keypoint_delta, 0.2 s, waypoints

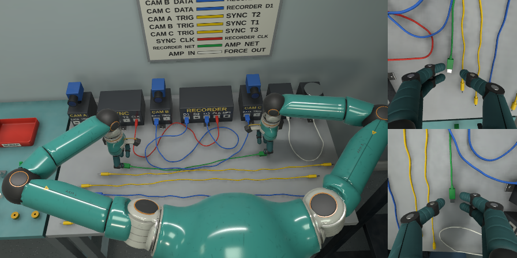R 225 1069 682, 0 100 0, -14 0 99, 28, tips 0 -23 145, 12 22 146, -12 22 147. L -288 1068 632, 0 100 0, -10 0 -99, 27, tips 0 23 145, 12 -21 146, -12 -21 146. Base. Camera 1913, -2 81 58, 100 3 0

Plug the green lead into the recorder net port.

R499516501501500495500500504t500499501i500500500m500500500 L504514504498500495501500503t500500500i500500500m500500500 B500500500
